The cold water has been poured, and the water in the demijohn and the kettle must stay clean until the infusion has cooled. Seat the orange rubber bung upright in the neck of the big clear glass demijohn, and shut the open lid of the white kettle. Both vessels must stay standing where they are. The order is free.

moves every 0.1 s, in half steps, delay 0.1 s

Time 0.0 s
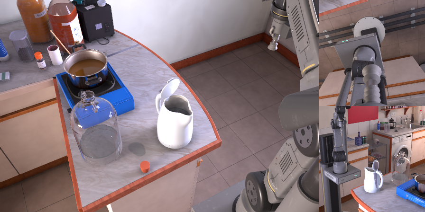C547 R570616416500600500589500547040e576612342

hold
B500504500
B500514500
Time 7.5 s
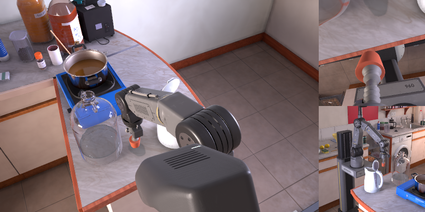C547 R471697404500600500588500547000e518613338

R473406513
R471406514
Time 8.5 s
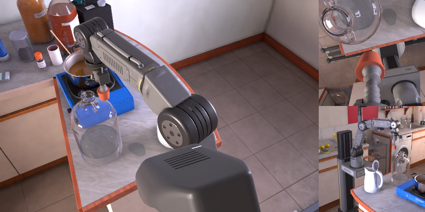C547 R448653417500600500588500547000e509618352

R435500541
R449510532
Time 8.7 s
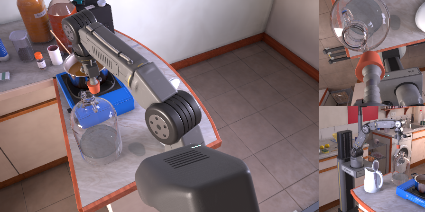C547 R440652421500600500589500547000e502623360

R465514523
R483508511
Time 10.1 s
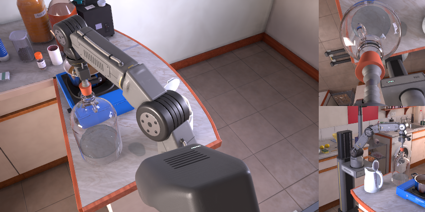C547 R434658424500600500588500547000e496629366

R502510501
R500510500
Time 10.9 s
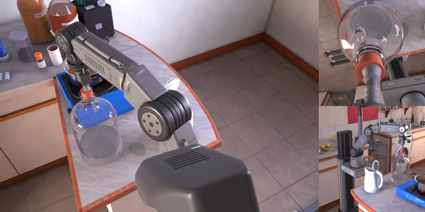C547 R434663424500600500588500547000e497628366

R500512500
R500512500
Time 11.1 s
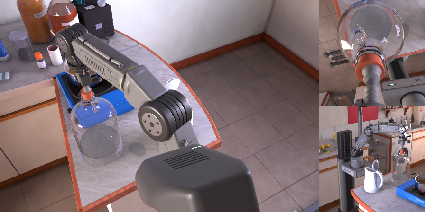C547 R434664424500600500588500547000e497628366

R500512500
R500514500
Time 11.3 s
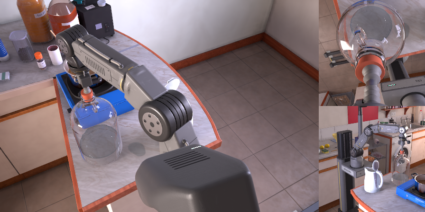C547 R434665424500600500588500547000e497628365

R499500502500500500500
hold
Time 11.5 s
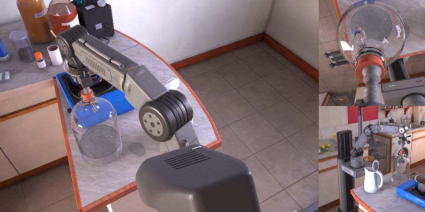C547 R434665424500600500588500547000e497627365

hold
hold
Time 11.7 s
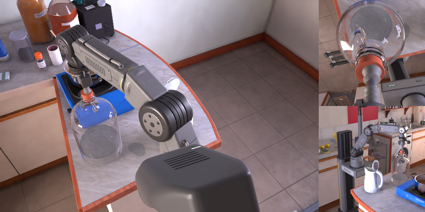C547 R434665424500600500588500547000e497628365

hold
hold
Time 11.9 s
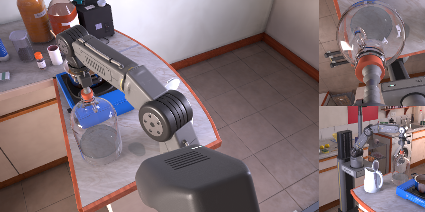C547 R434665424500600500588500547000e497628365

R499510502
R501522503
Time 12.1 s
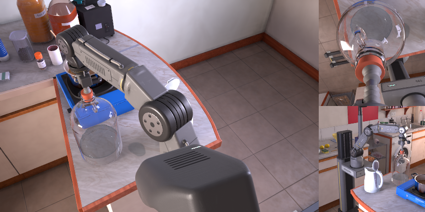C547 R434665424499600501588500547000e498627365

R501530503
R499534502
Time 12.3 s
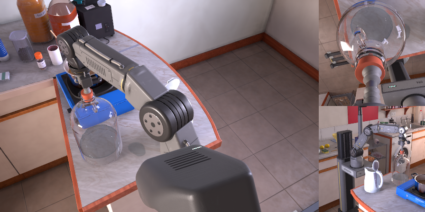C547 R434666424499600501588500547000e498627365

R499528502
hold
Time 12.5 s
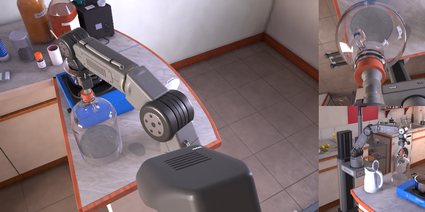C547 R434667424499600501588500547000e498627365

R499510502
R499498502
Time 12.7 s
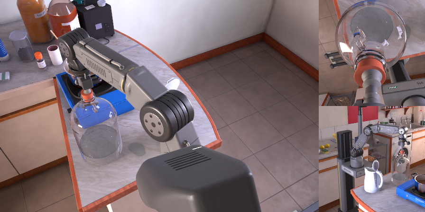C547 R434667424499600501588500547000e498627365

R499496502
hold
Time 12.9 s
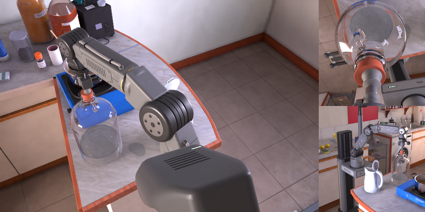C547 R434667424500600500588500547000e498627365

hold
R501498503498500499530
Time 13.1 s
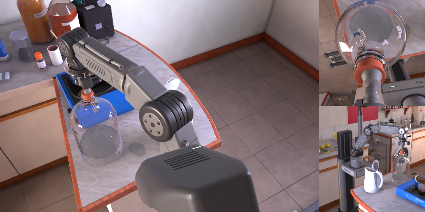C547 R434667424500600500588500547000e498627365

R501500503
R501502503
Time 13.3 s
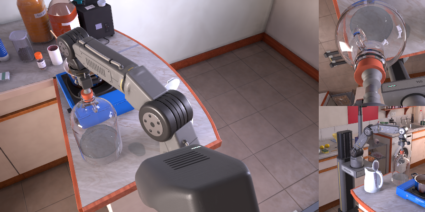C547 R434667424500600500588500547000e498628365

R501500503
R501492503
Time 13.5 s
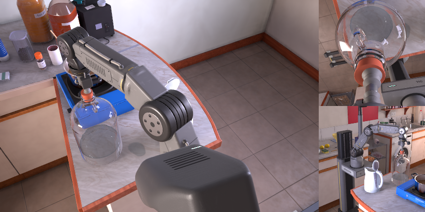C547 R434666424500600500588500547040e498627365

R503480503
R519466512
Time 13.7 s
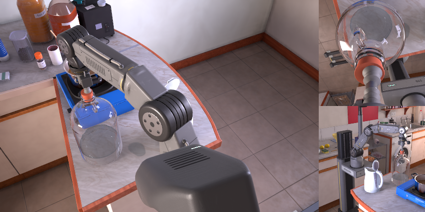C547 R434664425500600500588500547040e497628366

R540460520
R565474531
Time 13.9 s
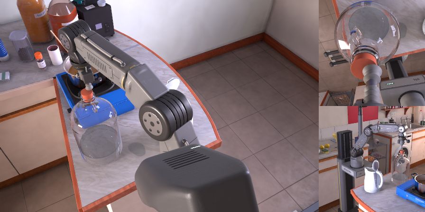C547 R438660427500600500588500547040e499627366

R584496543
R589514547
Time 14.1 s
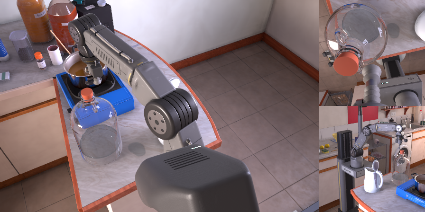C547 R447659431500600500588500547040e503626366

R588526545
R586532544
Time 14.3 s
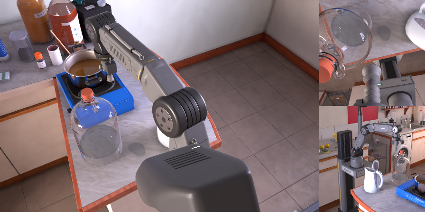C547 R457662436500600500588500547040e507624366

R585534546
R583536545
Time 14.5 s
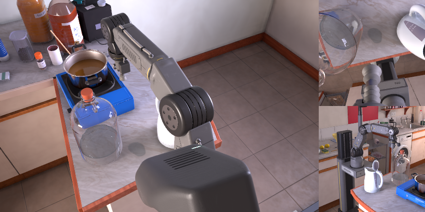C547 R464665440500600500588500547040e509624366

R584538543
R584538543
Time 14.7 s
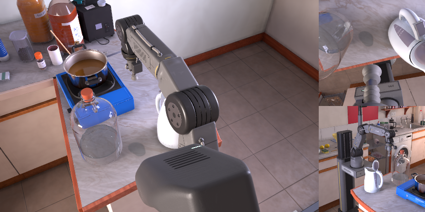C547 R476670446500600499588500547040e514624367

R582536544
R574534541
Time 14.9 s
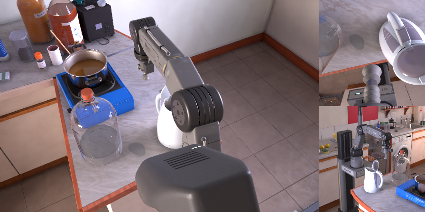C547 R485674450500600500588500547040e517625369

R564530533
R548522525
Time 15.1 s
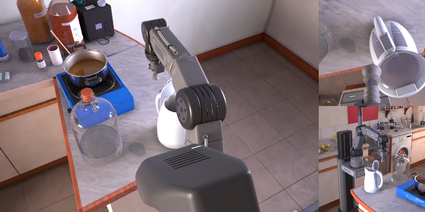C547 R493677454500600499588500547040e519626371

R536514518
R518508509
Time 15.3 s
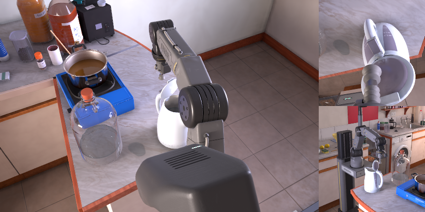C547 R497679456500600499588500547040e520626372

hold
hold
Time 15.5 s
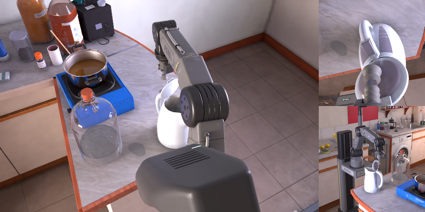C547 R498679457500600499588500547040e520626372

hold
R507500488
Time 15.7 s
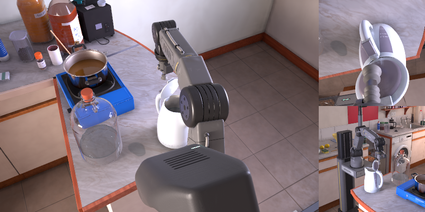C547 R498679456500600500588500547040e520626372

R515500473
R518502470
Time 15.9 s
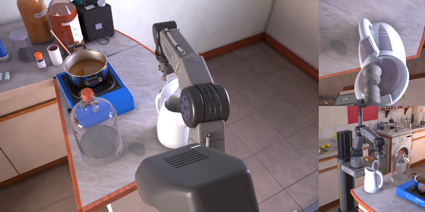C547 R499680455500600500588500547040e520626371

R519506473
R523510474
